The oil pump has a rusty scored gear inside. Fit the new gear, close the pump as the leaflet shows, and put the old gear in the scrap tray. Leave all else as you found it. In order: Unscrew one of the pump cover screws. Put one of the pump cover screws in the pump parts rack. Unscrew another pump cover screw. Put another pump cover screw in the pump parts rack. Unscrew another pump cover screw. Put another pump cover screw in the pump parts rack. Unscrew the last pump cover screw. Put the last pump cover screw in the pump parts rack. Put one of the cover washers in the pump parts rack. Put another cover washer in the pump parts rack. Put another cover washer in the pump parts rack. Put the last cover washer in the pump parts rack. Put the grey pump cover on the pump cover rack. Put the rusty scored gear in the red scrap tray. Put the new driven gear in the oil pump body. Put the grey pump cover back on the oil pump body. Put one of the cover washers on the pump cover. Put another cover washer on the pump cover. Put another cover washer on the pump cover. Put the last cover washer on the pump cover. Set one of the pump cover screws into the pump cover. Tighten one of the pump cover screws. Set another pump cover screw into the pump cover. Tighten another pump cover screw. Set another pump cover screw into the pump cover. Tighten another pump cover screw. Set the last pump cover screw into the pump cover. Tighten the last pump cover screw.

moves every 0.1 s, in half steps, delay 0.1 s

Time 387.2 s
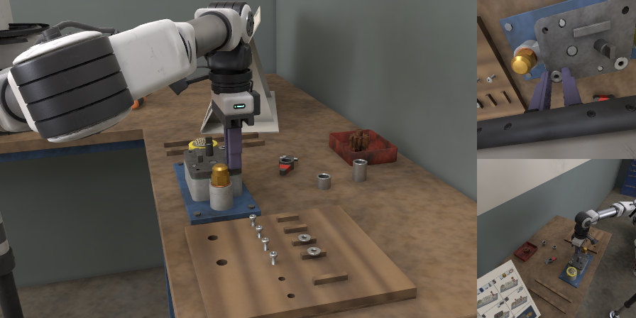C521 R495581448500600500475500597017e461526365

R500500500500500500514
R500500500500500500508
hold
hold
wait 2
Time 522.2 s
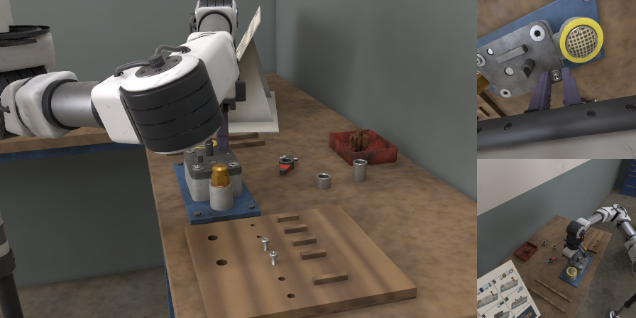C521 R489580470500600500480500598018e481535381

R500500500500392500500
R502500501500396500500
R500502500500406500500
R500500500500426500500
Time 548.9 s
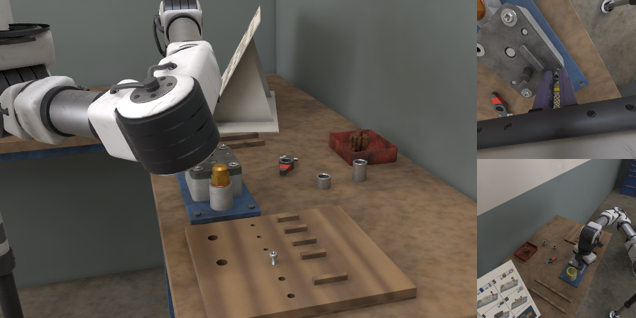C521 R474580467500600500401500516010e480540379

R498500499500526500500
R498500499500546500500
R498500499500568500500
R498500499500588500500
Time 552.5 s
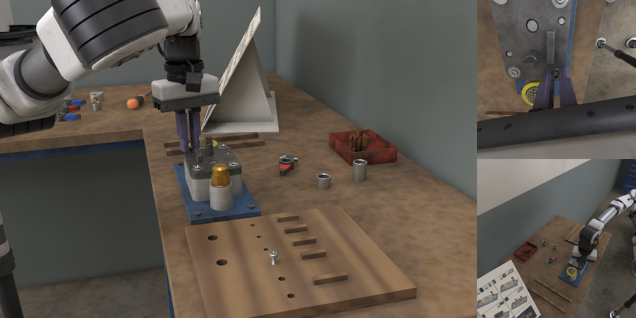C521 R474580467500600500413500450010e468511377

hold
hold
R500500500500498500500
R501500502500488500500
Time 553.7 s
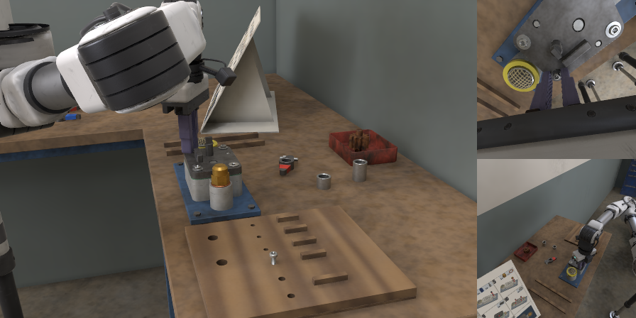C521 R474580467500600500494500400015e475527377

R500500500501390498500e517548507
R498500499501390498500e514546508
R500500500500392500500e503512503
R500500500500392500500e501504502
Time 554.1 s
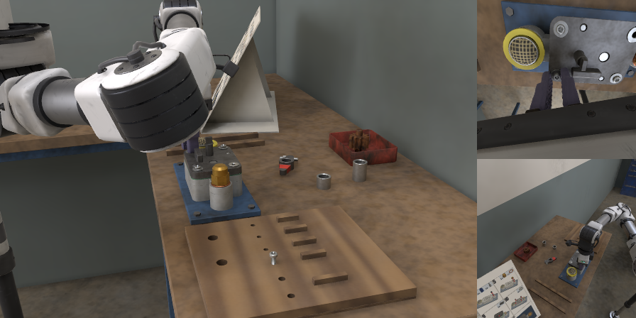C521 R474580467500600500560500420015e478534377

R501500498500390500500e498498499
R500500500500390500500e500500500
R500500500500392500500e503506503
R499498502500390500500e501498502
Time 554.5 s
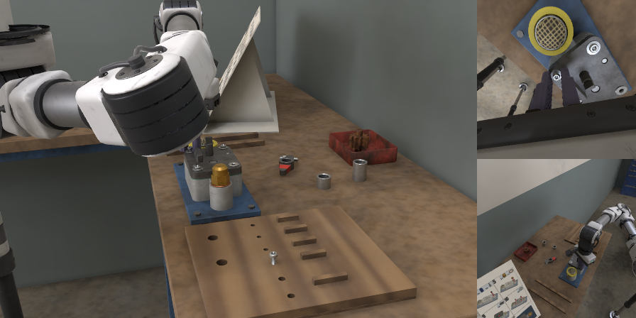C521 R474580467500600500599500487015e478535377

R500500500500390500500e503508503
R500500500500392500500e498498499
R500500500500392500500e500502500
R498502499500390500500e496490499
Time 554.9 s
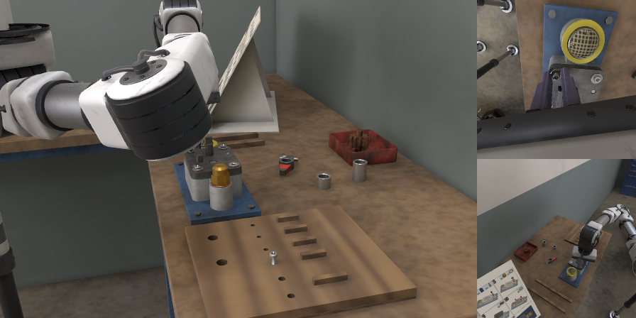C521 R474580467500600500579500562015e478535378

R500500500500390500500e500500500
R500500500500390500500e500498500
R500500500500390500500e500502500
R501500498500392500500e501506502
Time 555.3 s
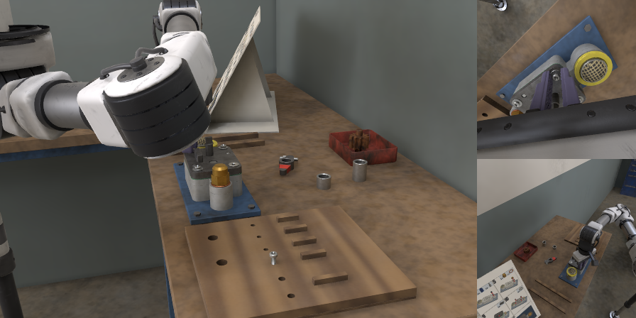C521 R474580467500600500510500599015e478535378

R501502498500392500500e498500499
R500500500500390500500e500498500
R500500500500392500500e498492499
R502500501500402500500e501504502
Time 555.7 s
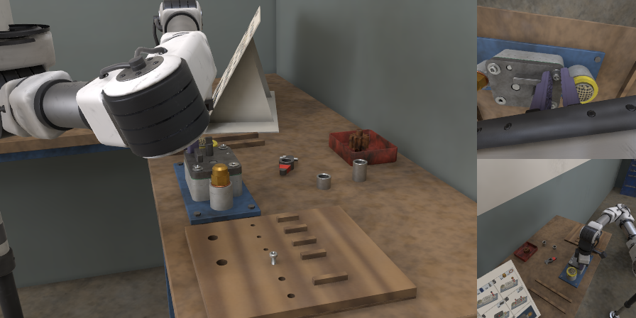C521 R474580467500600500429500570015e478535377

R500502500500416500500e506518508
R499500502500436500500
R499500502500458500500
R500500500500480500500
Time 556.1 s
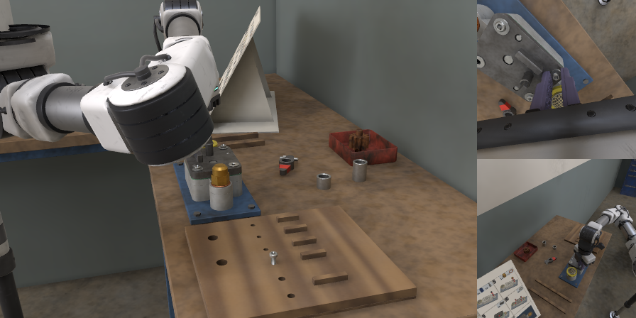C521 R474580467500600500403500526015e479538378

R500500500500494500500
hold
hold
R500500500500500500485
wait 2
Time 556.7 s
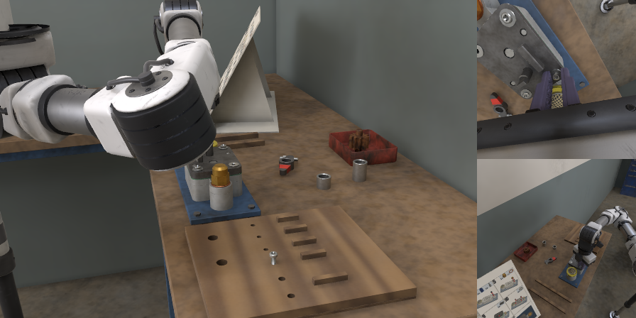C521 R474580467500600500401500516015e479539378

hold
hold
hold
hold
hold
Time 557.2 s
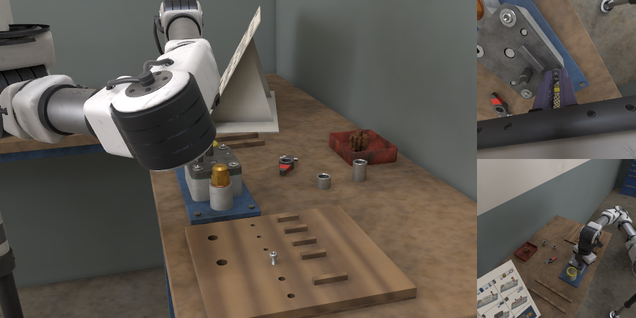C521 R474580467500600500401500516010e479539378

R500500500500506500500
R500500500500516500500
R500500500500536500500
R500500500500558500500
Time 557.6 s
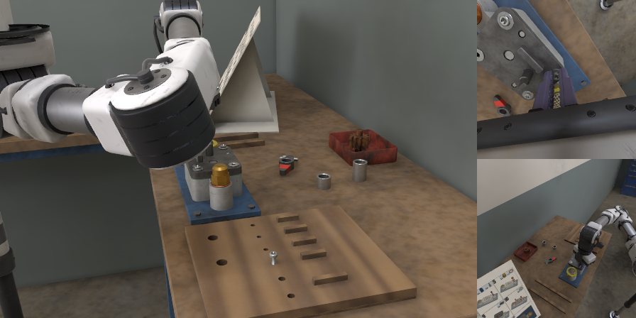C521 R474580467500600500403500525010e479538378

R500500500500578500500
R498500499500594500500
R498500499500606500500
R498500499500610500500e481446495
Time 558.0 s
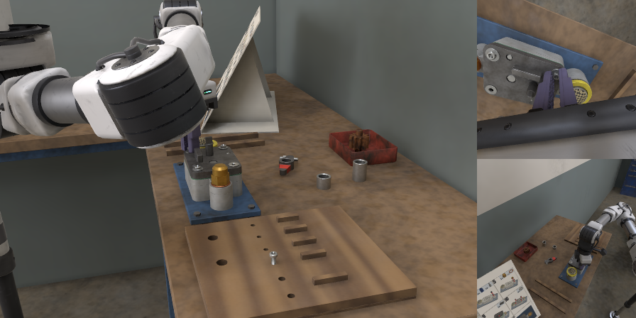C521 R474580467500600500434500575010e477532377

R498500499500608500500e480444497
R498500499500608500500e480446498
R498500501500610500500e477448502
R498500501500610500500e483464501
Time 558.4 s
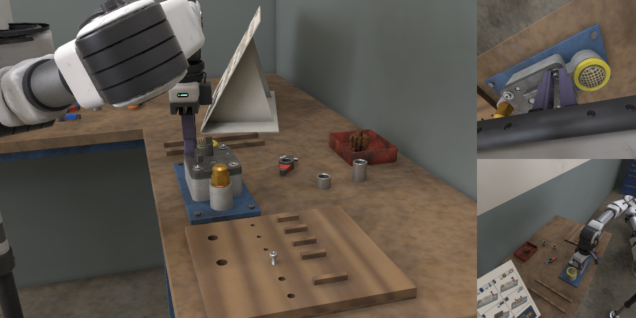C521 R474580466500600500508500600010e473521376

R498500501500610500500e494484500
R498500501502610501500e498494499
R498500501502608501500e500498500
R498500501500608500500e504510499
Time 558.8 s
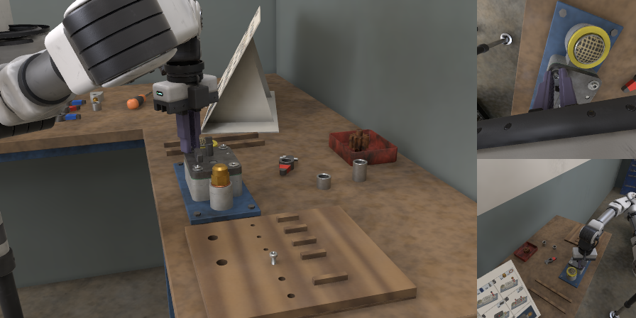C521 R474580466500600500578500563010e471516377

R498500501500610500500e500500500
R498500501502610501500e502504501
R498500501500610500500e500498500
R498500501500608500500e504508501
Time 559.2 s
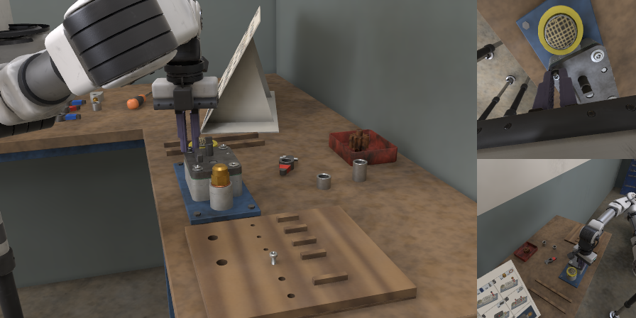C521 R474580466500600500599500489010e471516376

R499500502500608500500e500498500
R499500502500610500500e502504501
R499500502500610500500e498494499
R499500502500610500500e502502499
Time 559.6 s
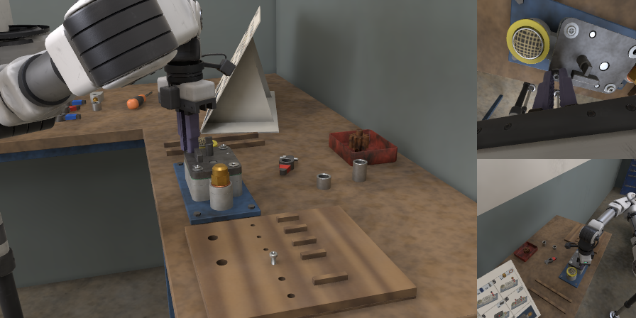C521 R474580467500600500553500415010e471516377

R500500500500610500500e498492499
R500500500500610500500e500502500
R500500500500610500500e502504501
R500500500500610500500e504506501
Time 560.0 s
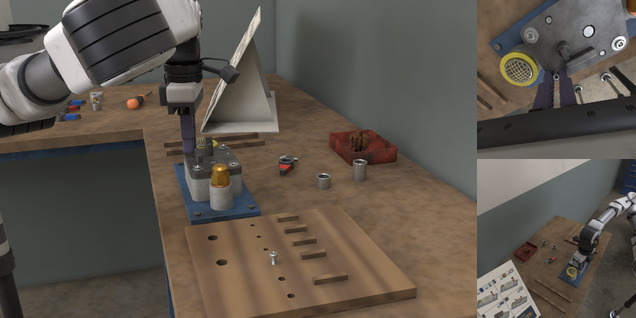C521 R474580467500600500486500401010e471516376

R500500500500604500500e495486503
R500500500500592500500e500498500
R500500500500574500500e502504501
R500500500500552500500e499498502
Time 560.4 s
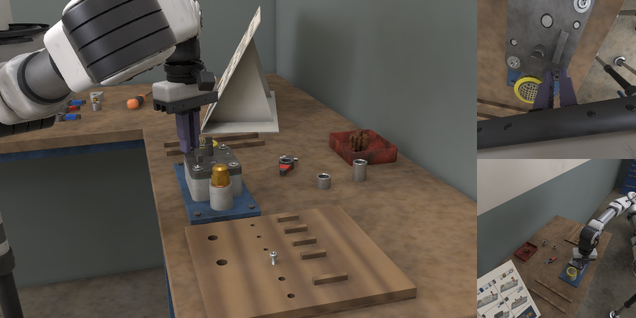C521 R474580467500600500421500439010e471516377

R500500500500532500500
hold
hold
hold
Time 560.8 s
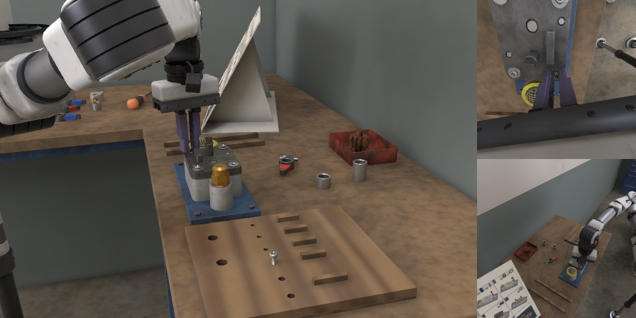C521 R474580467500600500413500451010e470515377

R500500500500500500515
R500500500500500500505
hold
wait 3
R500502500500494500500
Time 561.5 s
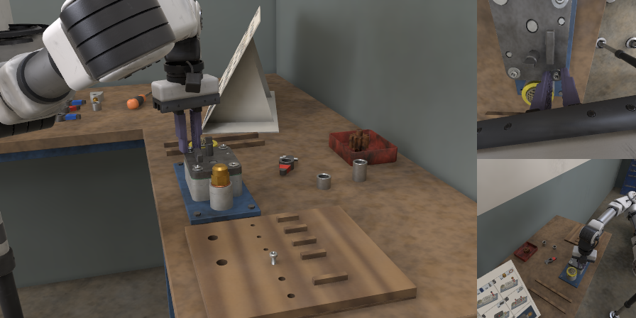C521 R474580467500600500413500451015e470515377

R500502500500482500500
R500502500500464500500
R500500500500444500500
R500500500500422500500
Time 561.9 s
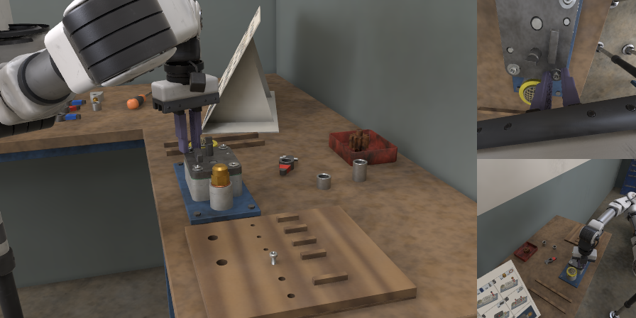C521 R474580467500600500424500435015e472518376

R500500500500404500500e520550502
R500500500500394500500e522556502
R500502500500392500500e520552503
R500500500500390500500e519548505
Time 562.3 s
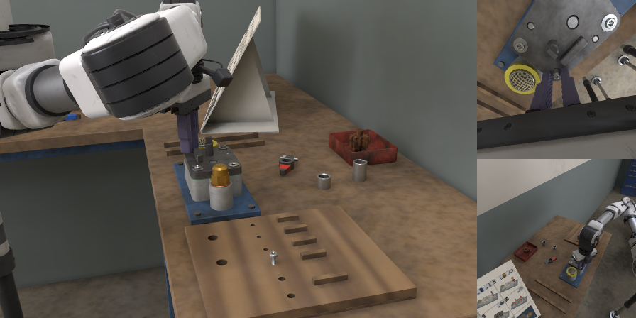C521 R474580467500600500474500403015e475526376

R500500500500390500500e517548507
R500502500500390500500e511530505
R500502500500392500500e503508503
R500502500500392500500e503508503
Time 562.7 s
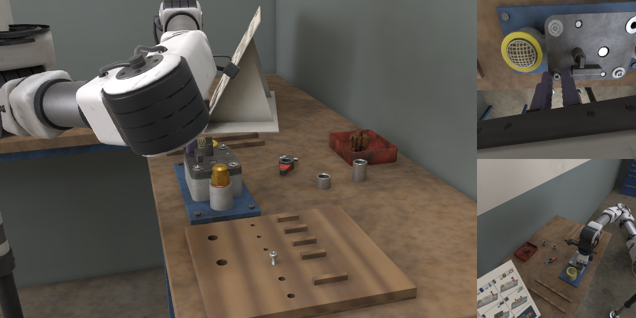C521 R474580467500600500551501414015e478535377

R500502500500390500500e498498499
R500502500500390500500e502506501
R500502500500392500500e499498498
R502502501500392500500e500502500
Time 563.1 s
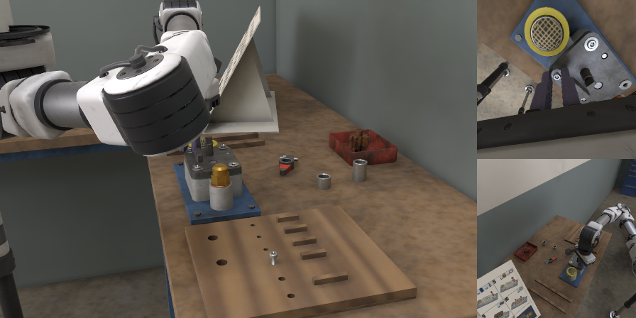C521 R474580467500600500597500477015e478535378

R500500500500390500500e500502500
R500500500500390500500e500500500
R500502500500390500500e499496498
R500502500500390500500e499494498
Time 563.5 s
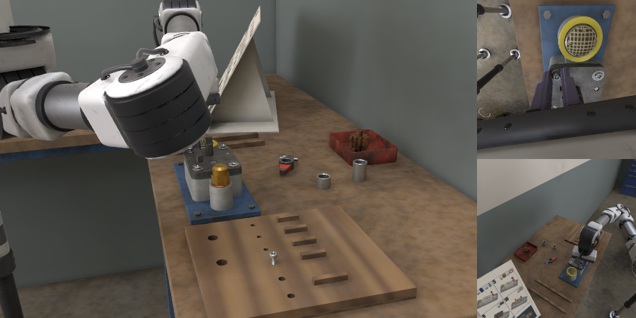C521 R474580467500600500584500554015e478535378

R500500500500390500500e502506501
R500500500500392500500e498498499
R500500500500392500500e500506500
R501500498500390500500e498496501
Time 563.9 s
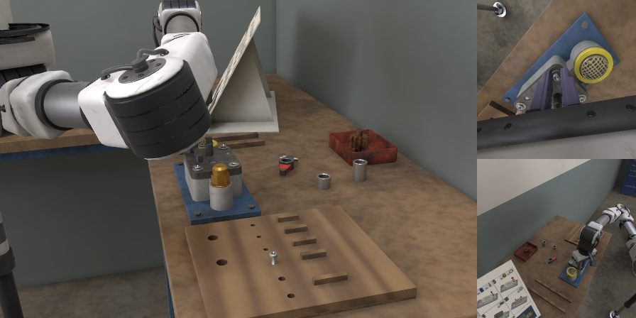C521 R474580467500600500511500599015e478535377

R500500500500390500500e501502502
R500500500500392500500e501502502
R500500500500390500500e500500500
R501498498500396500500e501508502
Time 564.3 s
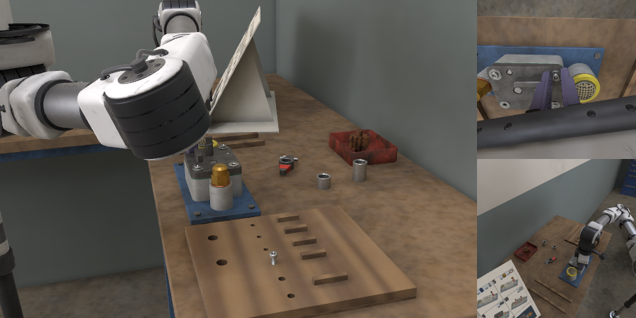C521 R474580467500600500436500577015e478535377

R501500498498408499500
R500502500500426500500
R500500500500448500500
R500500500500470500500
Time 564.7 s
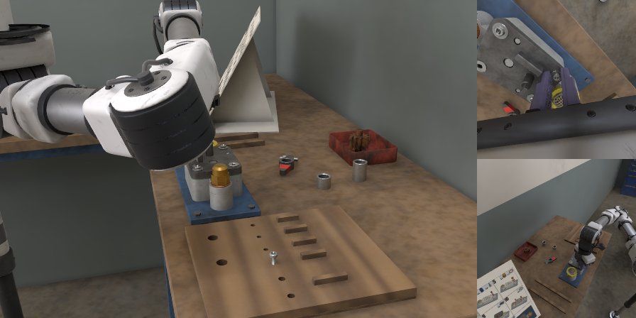C521 R474580467500600500405500530015e479540378

R500500500500488500500
R500500500500496500500
hold
hold
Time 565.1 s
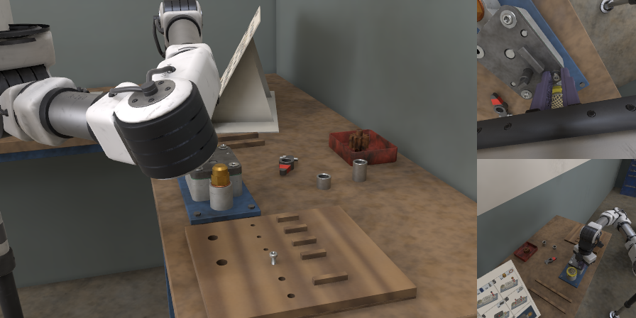C521 R474580467500600500401500516015e480541378

R500500500500502500485
hold
hold
hold
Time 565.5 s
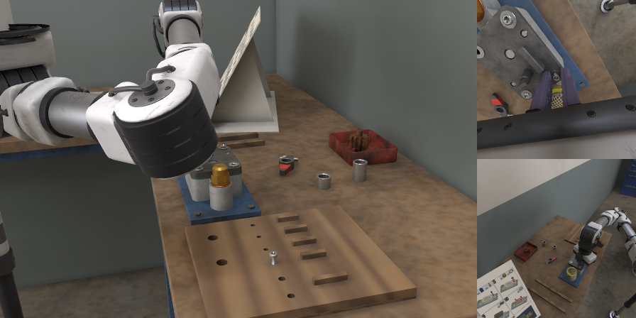C521 R474580467500600500401500517013e480541378

hold
hold
hold
hold
R500500500500506500500
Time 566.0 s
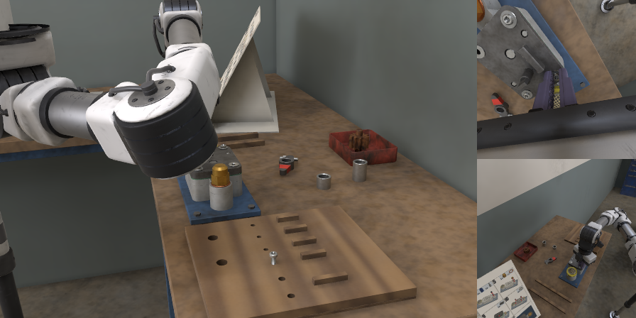C521 R474580467500600500401500517010e480541378

R500500500500516500500
R500500500500534500500
R500500500500556500500
R499500502500578500500
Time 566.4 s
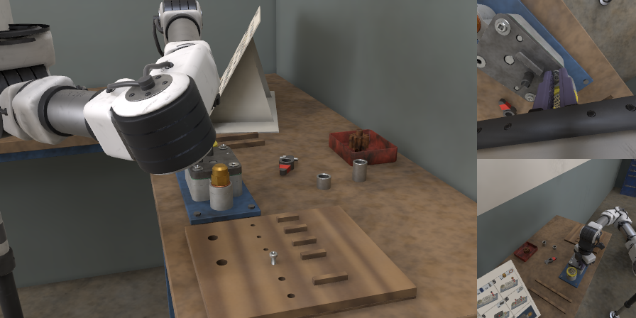C521 R474580467500600500409500540010e479539378

R499500502500596500500
R501500502500606500500
R502500501500608500500e483448493
R500500500500608500500e479446494
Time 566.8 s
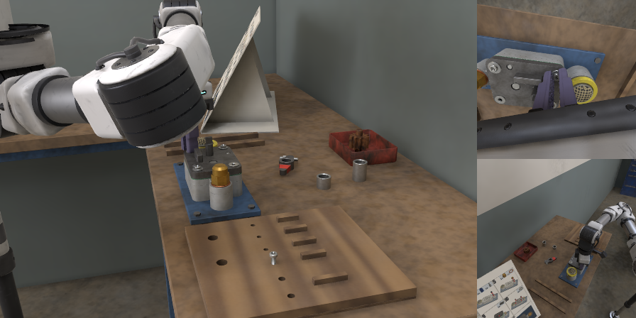C521 R474580466500600500451500587010e477532377

R500500500500610500500
R500500500500610500500
R500500500500610500500
R500500500500608500500e485462502
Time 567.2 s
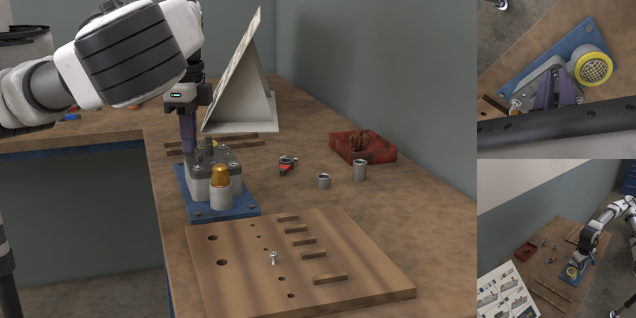C521 R474580466499600500528500596010e473521376

R500500500500608500500e493482502
R500500500500610500500e504504501
R500500500500610500500e500500500
R498500499500610500500e502502501
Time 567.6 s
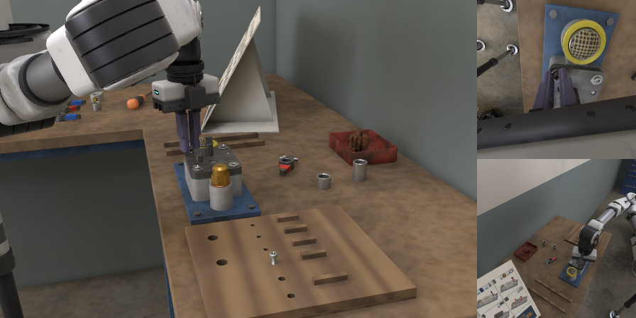C521 R474580467500600500588500547010e471517376

R498500499498610499500e498494501
R498500499500608500500e499500502
R498500499500608500500e498498499
R498500499500610500500e504508499
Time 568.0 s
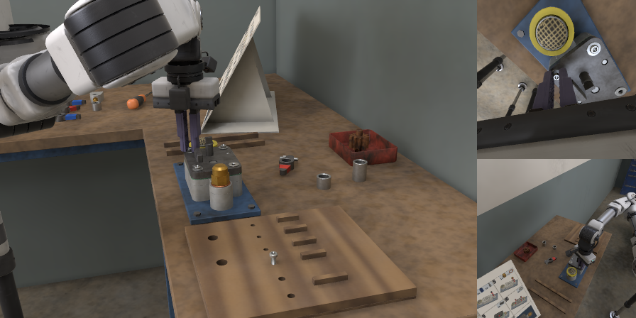C521 R474580467500600500595500469010e471516377

R498500499500610500500e498498499
R498500499500610500500e500504500
R498500499500610500500e496494501
R498500499499608502500e500502500
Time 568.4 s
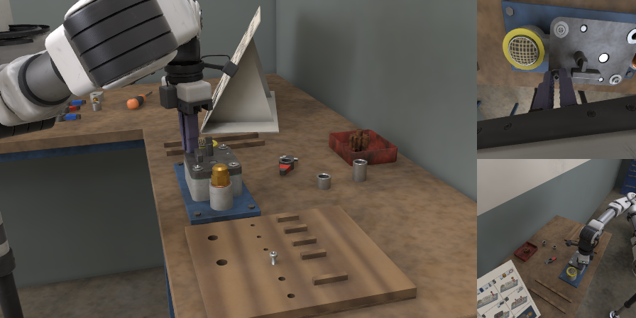C521 R474580467501600500544500410010e471516376

R498500499499608502500e504504499
R498500499500610500500e504504499
R498500501500610500500e502498501
R498500501500604500500e502502501
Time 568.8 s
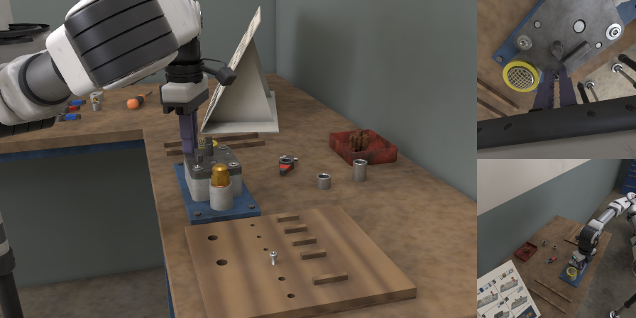C521 R474580467501600500457500410010e471516376

R498500501500592500500e496488501
R498500501500574500500e489476503
R499500502500552500500e489476503
R499500502502530501500e493486502
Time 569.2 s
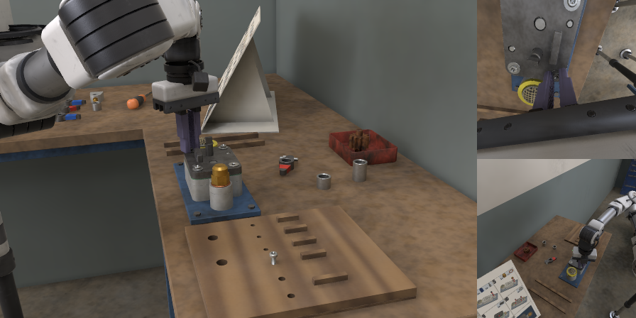C521 R474580467501600500418500443010e470514377

R499500502502514501500
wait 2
R499500502500498500514
R499500502500498500505
hold
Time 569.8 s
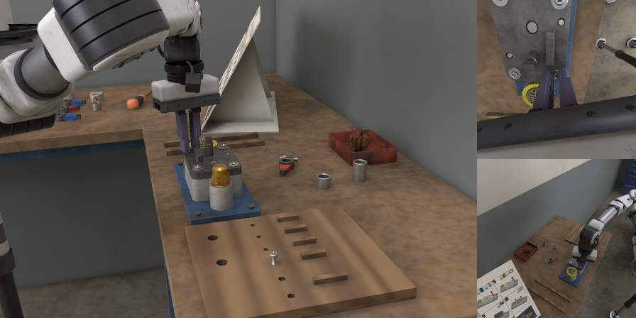C521 R474580467501600500413500451010e469512377

hold
hold
hold
R500500500500498500500
R500500500500488500500
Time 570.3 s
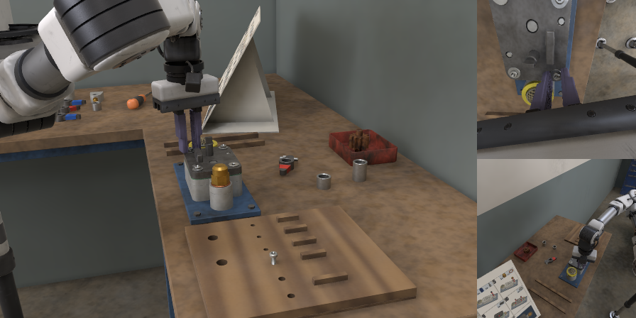C521 R474580467500600500413500451015e469512377

R500500500500474500500
R500500500500454500500
R500500500500434500500
R500500500500412500500e519548497
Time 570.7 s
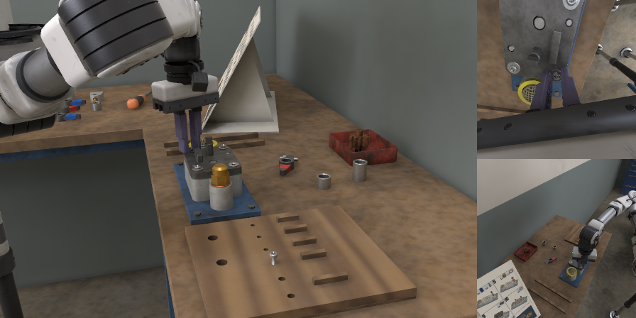C521 R474580467500600500424500435015e470514377

R500500500500398500500e523556498
R500502500500392500500e523554500
R500502500500390500500e520550503
R498502499500390500500e517550505
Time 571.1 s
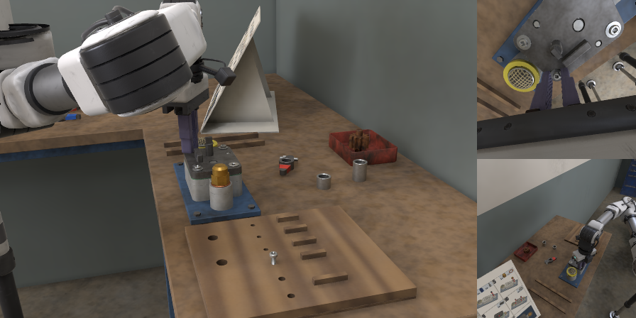C521 R474580467500600501484501401015e474525376

R500502500500392500500e517550507
R500502500500392500500e516546509
R500502500500390500500e505514504
R500502500500390500500e501504502
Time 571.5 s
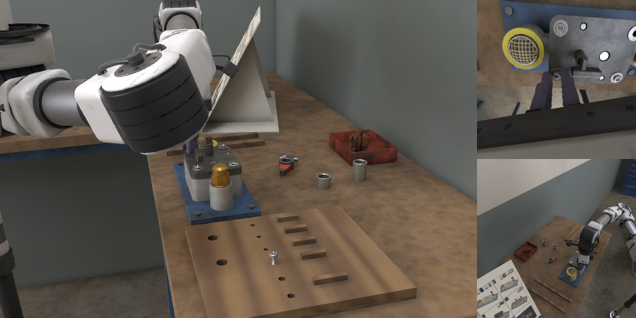C521 R474580467500600500559501420015e478535377

R500500500500392500500e500498500
R502500501500392500500e500502500
R502500499500390500500e496492499
R500500500500390500500e499498498
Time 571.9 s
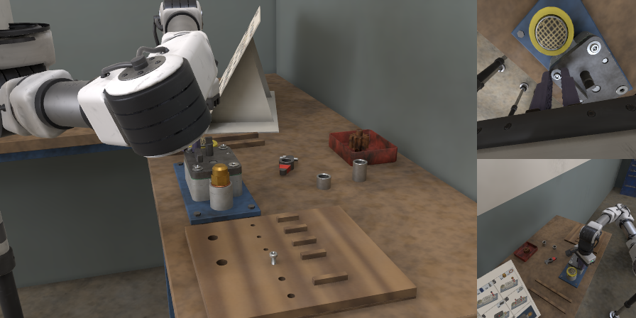C521 R474580467500600500600500496015e478535377

R500500500500390500500e502506501
R498500499500390500500e500500500
R500500500500392500500e502508501
R500500500500392500500e499496498
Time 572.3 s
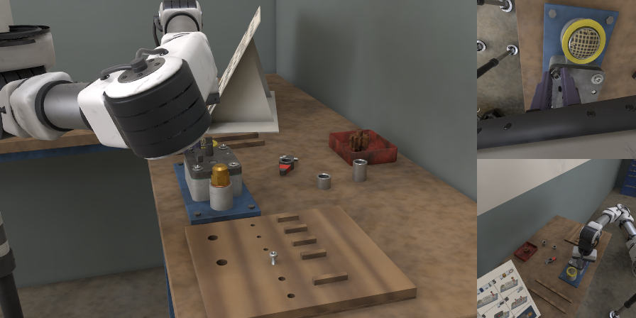C521 R474580466500600500578500562015e478535378

R502500501500390500500e502504501
R500500500500390500500e500498500
R500502500500390500500e500500500
R500500500500392500500e498492499
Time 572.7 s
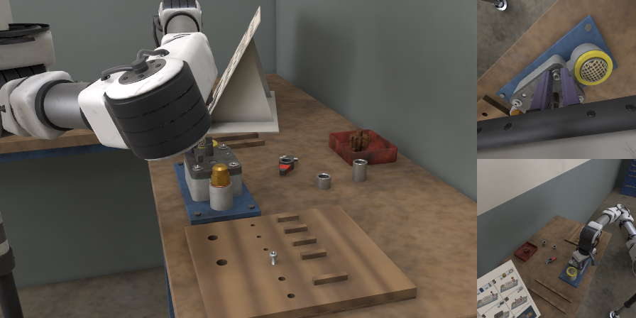C521 R474580466500600500510500599015e478536378

R500500500500392500500e498496499
R500500500500390500500e501506502
R500500500500392500500e499498502
R500500500500402500500e501504502
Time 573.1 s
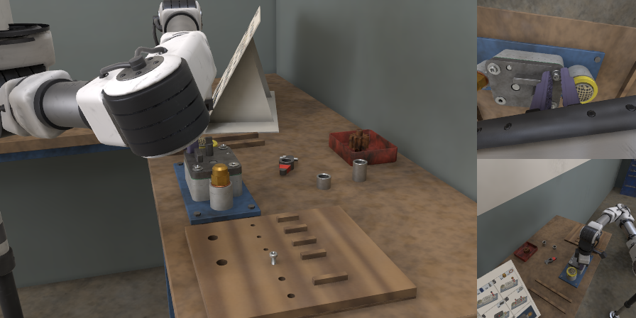C521 R474580467500600500436500577015e478535377

R500500500500416500500
R500500500500436500500
R500500500500458500500
R500500500498480499500
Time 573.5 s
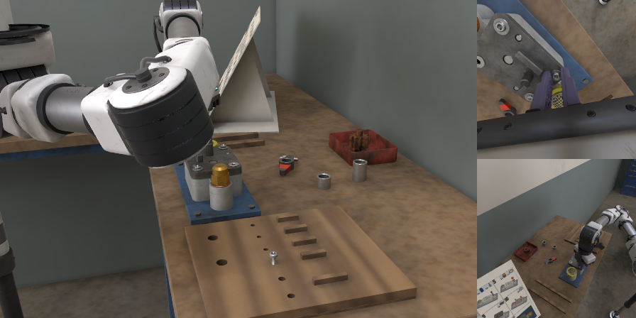C521 R474580467500600500403500526015e479538378

hold
R500500500500500500500
hold
R500500500500500500485
